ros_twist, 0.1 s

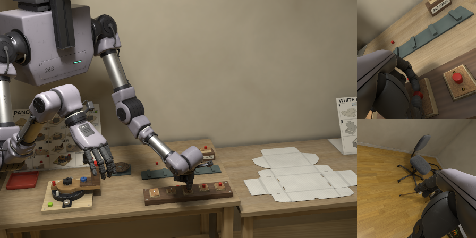R 488 -203 1242, 0 0 -100, 100 0 0, 96, tips 15 -12 123, 26 105 124, 5 106 125, -16 106 122, -40 102 103. L 388 324 879, 0 0 -100, 86 -52 0, 1, tips 15 -34 108, 22 -56 109, 5 -44 66, -12 -42 59, -28 -39 53. Base. Camera 1451 -933 1879, -61 69 -38, 76 65 -2

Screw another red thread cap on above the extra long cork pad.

right_twist: {linear: {x: 0.000, y: 0.000, z: 0.000}, angular: {x: 0.00, y: 0.00, z: 0.00}}
right_gripper: {position: 0.096}
right_thumb: {thumb_x: 0.000, thumb_y: 0.000, thumb_z: 0.000}
right_index: {index_x: 0.000, index_y: 0.000, index_z: 0.000}
right_middle: {middle_x: 0.000, middle_y: 0.000, middle_z: 0.000}
right_ring: {ring_x: 0.000, ring_y: 0.000, ring_z: 0.000}
right_little: {little_x: 0.000, little_y: 0.000, little_z: 0.000}
left_twist: {linear: {x: -0.003, y: -0.001, z: 0.017}, angular: {x: 0.00, y: 0.00, z: 0.00}}
left_gripper: {position: 0.000}
left_thumb: {thumb_x: 0.000, thumb_y: 0.000, thumb_z: 0.000}
left_index: {index_x: 0.000, index_y: -0.009, index_z: 0.003}
left_middle: {middle_x: 0.000, middle_y: -0.010, middle_z: -0.012}
left_ring: {ring_x: 0.000, ring_y: -0.010, ring_z: -0.002}
left_little: {little_x: 0.000, little_y: -0.001, little_z: -0.017}
cmd_vel: {linear: {x: 0.000, y: 0.000}, angular: {z: 0.00}}
